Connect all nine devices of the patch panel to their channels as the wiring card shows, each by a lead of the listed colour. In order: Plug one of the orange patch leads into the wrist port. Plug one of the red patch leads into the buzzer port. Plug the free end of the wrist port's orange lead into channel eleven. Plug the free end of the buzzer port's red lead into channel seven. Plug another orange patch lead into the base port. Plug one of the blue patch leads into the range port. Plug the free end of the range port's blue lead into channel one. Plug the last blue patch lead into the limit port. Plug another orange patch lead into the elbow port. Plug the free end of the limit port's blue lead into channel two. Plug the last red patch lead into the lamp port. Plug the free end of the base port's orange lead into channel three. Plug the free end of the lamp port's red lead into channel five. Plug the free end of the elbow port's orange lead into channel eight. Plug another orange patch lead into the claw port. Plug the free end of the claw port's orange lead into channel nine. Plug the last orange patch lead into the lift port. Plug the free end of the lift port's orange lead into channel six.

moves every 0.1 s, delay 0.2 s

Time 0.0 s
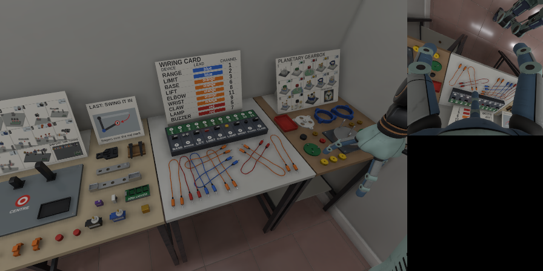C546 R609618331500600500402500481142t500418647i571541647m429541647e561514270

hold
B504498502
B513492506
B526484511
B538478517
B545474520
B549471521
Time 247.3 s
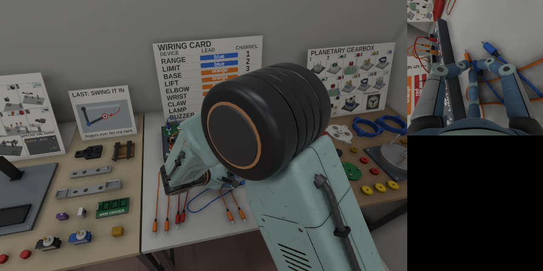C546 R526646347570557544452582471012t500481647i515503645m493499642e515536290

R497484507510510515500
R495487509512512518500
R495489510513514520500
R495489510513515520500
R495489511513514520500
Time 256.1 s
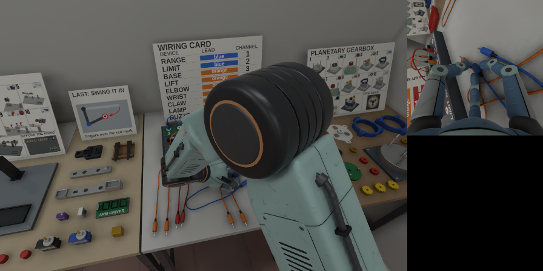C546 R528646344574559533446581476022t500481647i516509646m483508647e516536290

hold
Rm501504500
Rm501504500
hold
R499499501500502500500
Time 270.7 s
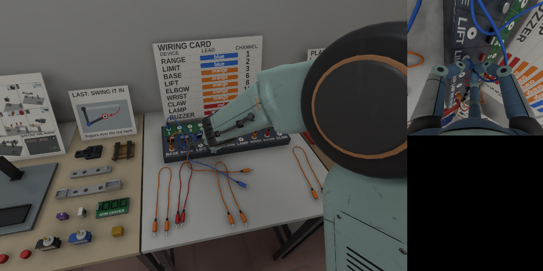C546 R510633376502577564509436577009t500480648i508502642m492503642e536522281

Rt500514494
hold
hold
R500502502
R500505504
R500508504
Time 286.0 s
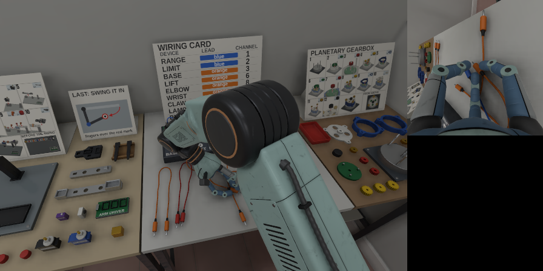C546 R524646331572560466445580526020t500482647i515509646m485509647e515547301

R500504500m500502500
hold
Ri501505502m499505501
hold
Ri502507502m499506501
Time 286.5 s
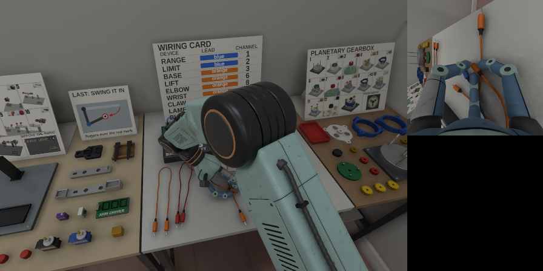C546 R524648331572560466445580526019t500481647i516506645m484506646e514548302

Rm499507501
Ri502508502
Ri502509503m499508502
Ri503509503m499508502
Ri485494493m515494494
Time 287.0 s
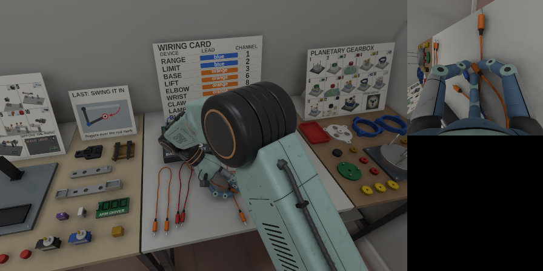C546 R524648331572560466446580526019t500481647i515506645m484507645e514548302

Ri483493490m516493492
Ri485493491m514494493
Ri488497494m511498495
Ri489501496m512500496
Rm512500495
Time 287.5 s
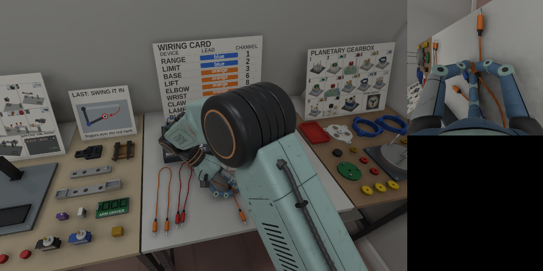C546 R524648331572560466445580526013t500481647i511501642m487503644e514548302

hold
hold
hold
hold
R500495501500501501500
R501489502501501502500
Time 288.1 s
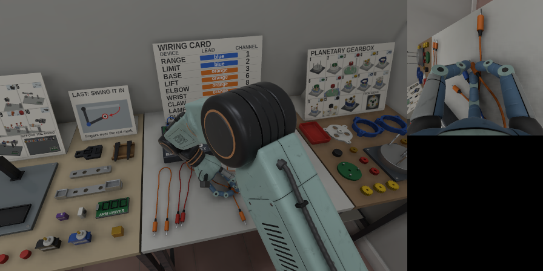C546 R524648331572560466445580526013t500482646i511503643m487504645e514548302

R501485505502503506500
R501485508503505511500
R502486513505507516500
R502489517507509520500
R502490519508510523500
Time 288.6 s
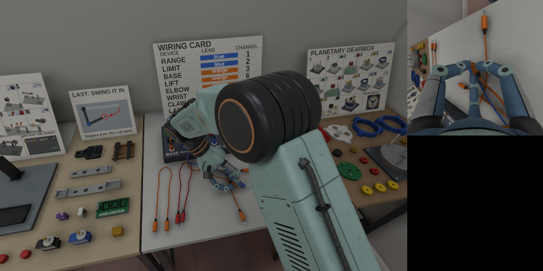C546 R524642334562570465438571532013t500482646i511503643m487504645e519542299

R502490520509510523500
R502491521511509522500
R502490522512509522500
R503490522513509521500
R502489524515509520500
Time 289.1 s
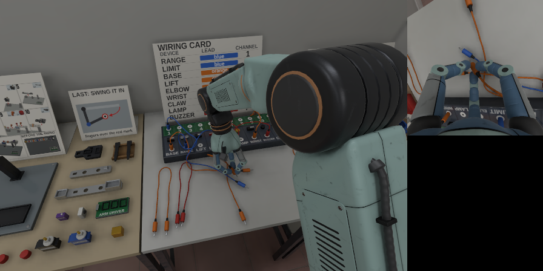C546 R524637345522594472423534554013t500481646i511503643m487504645e533532294

R501489524516509518500
R502489526517510517500
R502489527519510516500
R501489528520510514500
R500489528520510512500
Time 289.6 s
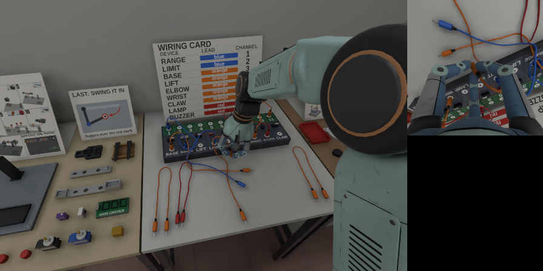C546 R524632360485599501431488571013t500481646i511503643m487504645e543524286

R500490529520510510500
R500496525517509507500
R500503518513507504500
R500510510508504502500
R499513504
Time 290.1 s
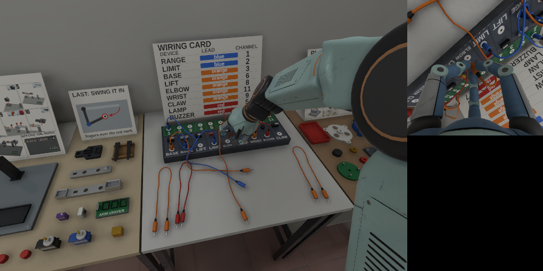C546 R524627376471588538449452571013t500481646i511503643m487504645e546520280

R499508501501501500500
hold
hold
R500501500
hold
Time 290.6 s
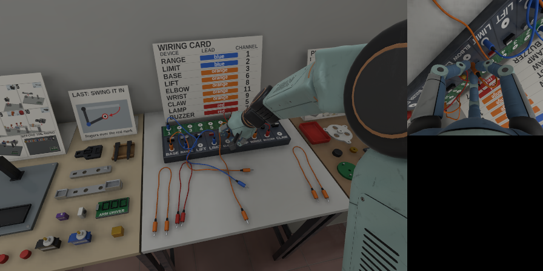C546 R524631378472586544451448570013t500481646i511503643m487504645e546522282

hold
hold
R500503501501500500500
R501507502
R501506502
R500504501500499501500
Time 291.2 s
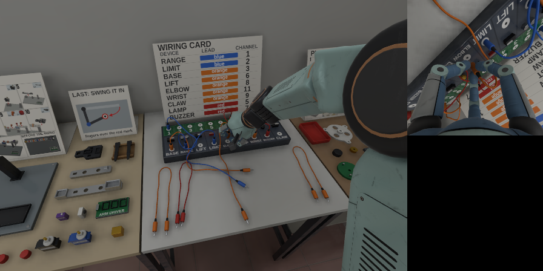C546 R524631378472585544451448570013t500481646i511503643m487504645e546522283

R500503500
R500503500
R500504500
R500504500
hold
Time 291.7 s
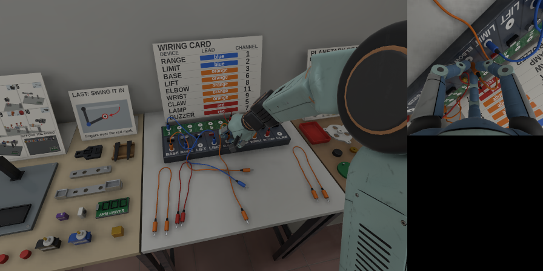C546 R525634378471585544451447570013t500481646i511503643m487504645e546523285

hold
hold
R500504501499500500500
R500506501498500501500
R500506501
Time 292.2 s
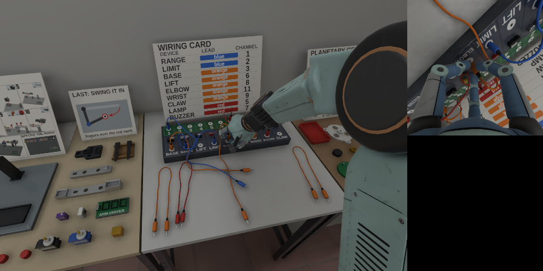C546 R525635378471585544451447570013t500481646i511503643m487504645e546523285

R500506501
R500505500
hold
R500504500
hold
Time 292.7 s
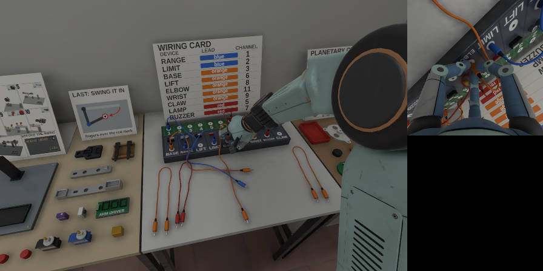C546 R525636379470585543452448570013t500481646i511504643m487506645e546524287

hold
hold
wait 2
R500502500i494499498m506498498
R500500500500499501500i499500500m501500500
R500496501503499503500t500498500i502501500m498501500
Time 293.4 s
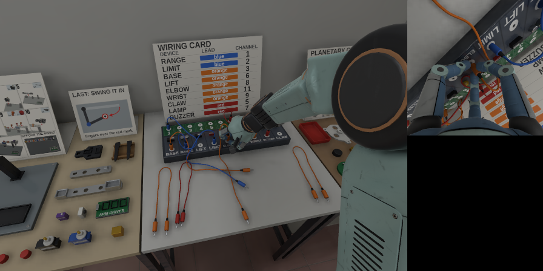C546 R525637379470585543452448570014t500481646i511504643m487506645e546524287

R500492501506500505500
R500491500508500506500
R501495500508500506500
Ri503503502m498502501
R500500500502500501500i504504502m498503501
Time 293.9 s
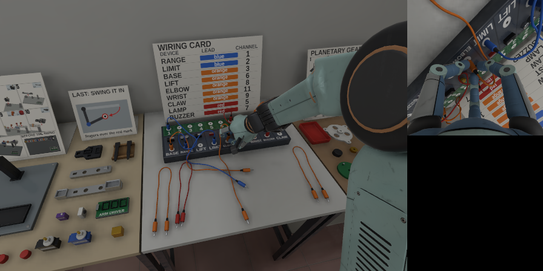C546 R525634379465580549455440566017t500480647i513505644m485506645e547523285

R500500500i504504502
Rm498502501
R500500500t500503500i492496501m508496501
Ri483491490m517491490
Ri483491490m517491490
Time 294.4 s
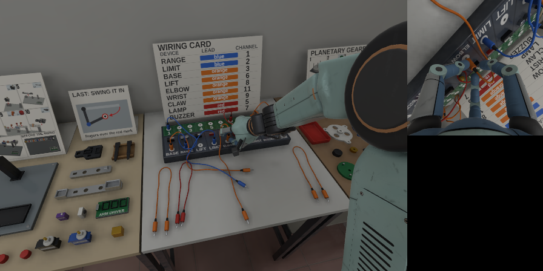C546 R525633379462576553457435563023t500479647i516509646m484509646e548523284

Rt500502500i484491489m516491489
Rt500504499i484493488m516492488
Rt500507499i483494488m517494488
Rt500509498
Rt500512497
